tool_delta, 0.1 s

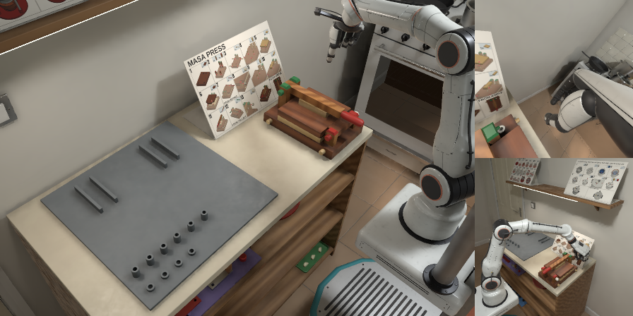R 351 854 1403, -13 99 4, 26 0 96, 12, tips 22 43 176, 22 91 179, 9 62 105, -14 57 94, -30 55 85. Base. Camera 1070, 0 71 71, 100 -1 0

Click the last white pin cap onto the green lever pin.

R502501502500499501501t500498500i500502499m500500500r500500500l500500500 B500500500
